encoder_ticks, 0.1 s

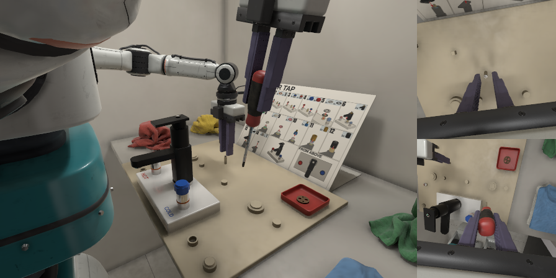R joints 115 42 -90 109 -62 88 -111, 395 -112 303, 0 21 -98, 0 -98 -21, 29. L joints 83 30 -92 79 85 -83 49, 534 167 66, 0 0 -100, 0 -100 0, 26. Torso joints 350. Base. Camera 117 -397 382, 49 79 -36, 85 -53 -2
3356,2525,1024,3283,1339,3053,782,29,2994,2394,1000,2952,3019,1099,2608,26,350,0,0,2048

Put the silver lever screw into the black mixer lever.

3356,2525,1024,3283,1339,3053,782,0,2993,2393,1000,2951,3018,1100,2608,18,350,0,0,2048
